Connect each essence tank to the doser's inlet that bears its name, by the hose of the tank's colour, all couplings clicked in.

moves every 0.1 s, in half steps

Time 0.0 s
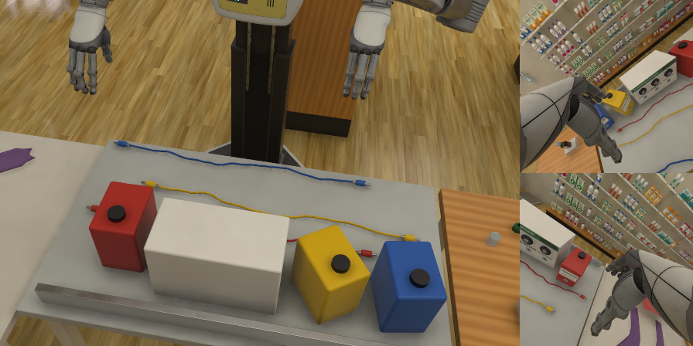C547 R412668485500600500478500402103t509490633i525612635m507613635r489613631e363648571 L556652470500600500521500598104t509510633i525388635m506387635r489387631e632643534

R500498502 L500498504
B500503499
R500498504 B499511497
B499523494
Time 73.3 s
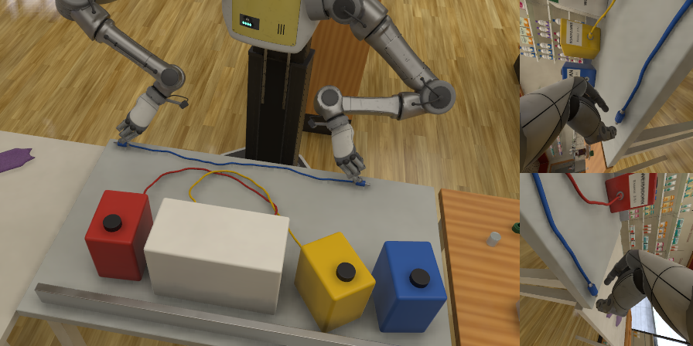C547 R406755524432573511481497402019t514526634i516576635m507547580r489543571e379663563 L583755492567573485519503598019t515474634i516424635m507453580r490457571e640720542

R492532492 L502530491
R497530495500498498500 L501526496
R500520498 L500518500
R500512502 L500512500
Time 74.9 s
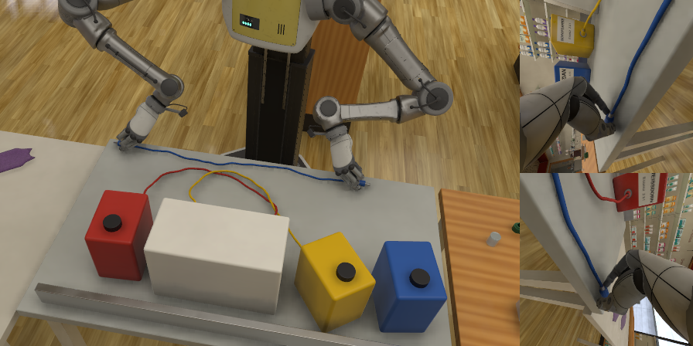C547 R405762523432573510482497402012t515529635i516569636m507547580r489543571e380668562 L583762491567573486518502598008t516467634i517433635m507453580r490457571e639722544

R499488504i501493500 L500484502t501496500i500505500
R498468502i501495500 L500468502t500496500i500505500
R500452502i501495500 L502454502t500499500i500501500
R500452502i501494500 L500454502t501487496i502513495m500500499r500500499e502484479
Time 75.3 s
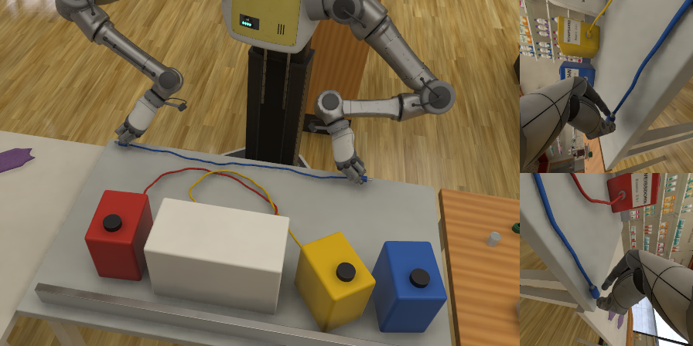C547 R405755523433573510482497402008t515530635i518561636m507547580r489543571e379663564 L583755491567573486518503598005t516465635i517435636m507453580r490457571e640720543

R500462502i500495500 L498462502t503474489i505526488m500500496r500500497
R498478500i500494500 L498478502t504465484i507533483
Rt502515496i502487495m500500499r500500499 L500490502t504466484m500500497r500500497
Rt500503500i500498500m499500500r500500501 Lt504466484i507533483m500500497r500500497
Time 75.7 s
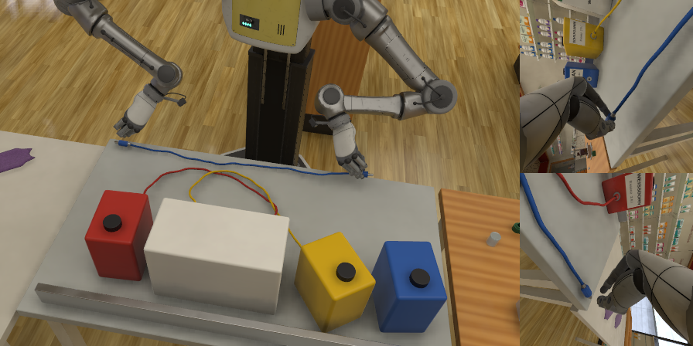C547 R405752523433573511482497402000t516536633i519551634m507547580r489543571e378660565 L583751491567573486518503598002t516463634i517437635m507453576r490457568e640718540

Rt501504501 Lt504466484m500500497r500500497
Rt500501501m500500501r500500501 Lt504467484m500500497r500500497
Rt501505500 Lt504467484m500500497r500499497
Ri499505500 Lt502474489i505526488m500500497r500499497
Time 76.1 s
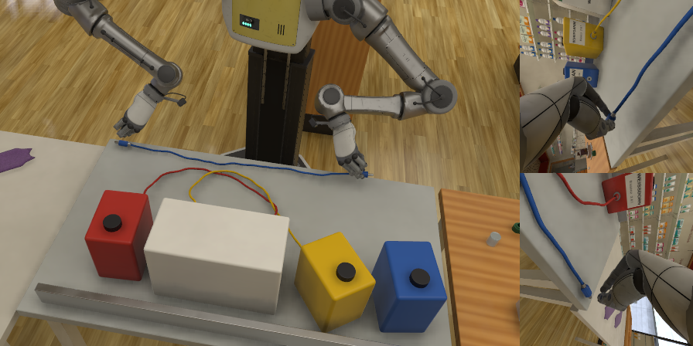C547 R405752523433573511482497402000t517539634i518555636m507547580r489543572e378660565 L583751491567573486518503598002t516463633i517437635m507452572r490456564e640718540

Rt500499500i499512501 Lt501482494i503518493m500500497r500499497
Rt499494500i498513500 Lt501486495i503515494m500500497r500499497
Rt498490500i498516500 Lt501485495m500500497
Rt498489500i499512499 Lt501484495i503515495m500499498r499498499
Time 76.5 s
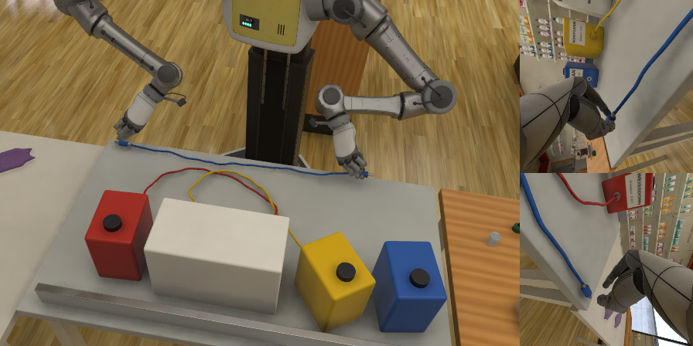C547 R405752523433573511482497402010t516532634i516570636m507547581r489543572e378660565 L583751491567573486518503598003t516464634i518436635m507452568r489455560e640718540

Lt501484495
Lt501483494i502516494m500499499
Lt501483494i502517493
Rt500499500 Lt501482494i502518493
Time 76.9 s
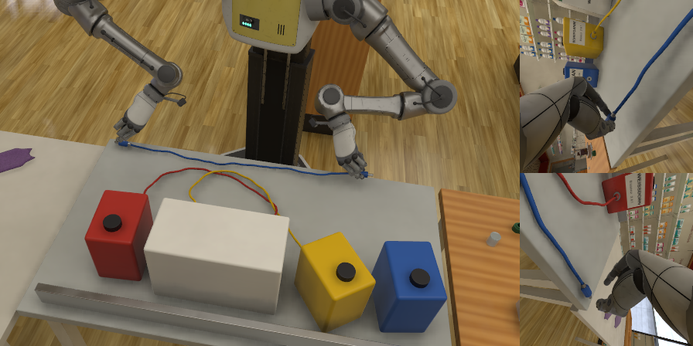C547 R405752523433573511482497402018t515526634i516575635m507547581r489543572e378660565 L583751491567573486518503598004t516463634i518436635m507451567r489453560e640718540

Lt502482494i503518493
Lt502481494i503519493
Lt502481493
Lt502481493
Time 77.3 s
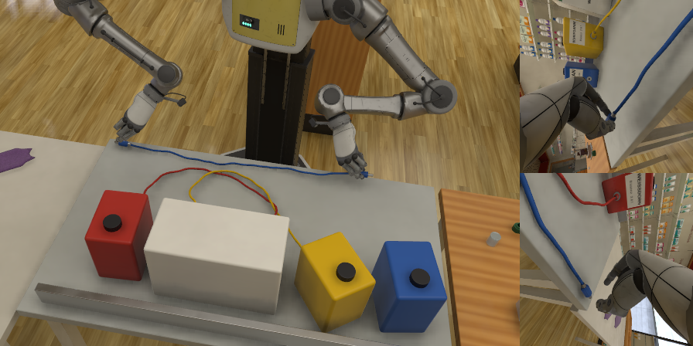C547 R405752523433573511482497402019t515526634i516575635m507547581r489543572e378660565 L583751491567573486518503598003t516463634i518436635m507451567r489453560e640718540

Lt502481493
Lt502481493
Lt502481493
Lt502481493
R500500502 Lt502481493
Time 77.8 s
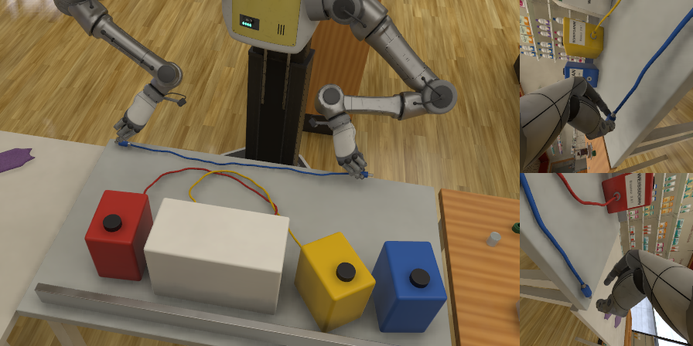C547 R405752523433573511482497402019t515526634i516575635m507547581r489543572e378660565 L583751491567573486518503598003t516463634i518436635m507451567r489453560e640718540

R500506502 Lt502481493
R501516504 Lt502481493
R501528504498502502500 Lt502482493
R501536504 Lt502482493
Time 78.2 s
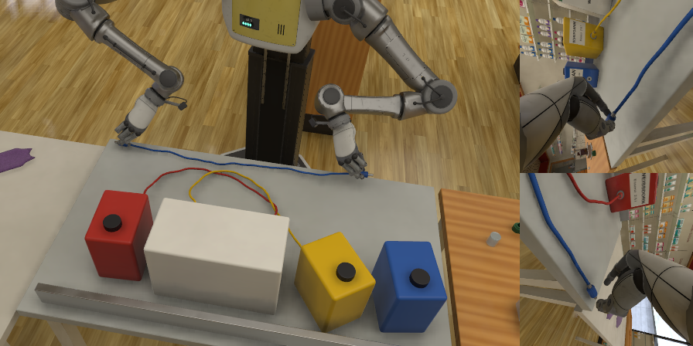C547 R405756523432572511481497402019t515526634i516575635m507547581r489543572e379663563 L583751491567573486518503598003t516463634i518436635m507451567r489453560e640718540

R500536502 Lt502482493
R502530502 Lt502482494
R502520500 Lt502482494
R500510500 Lt502482494
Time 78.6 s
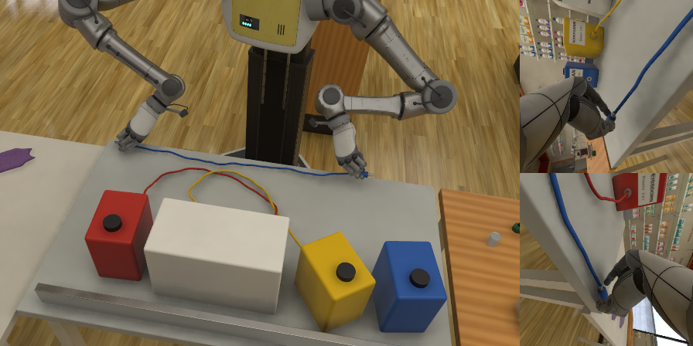C547 R405762523432572511481497402019t515526634i516575635m507547581r489543572e380668562 L583751491567573486518503598003t516463634i518436635m507451567r489453560e640718540

Lt502481494
Lt502481493
Lt502481493
Lt502481493
Rt500502500i500498500 Lt502482493
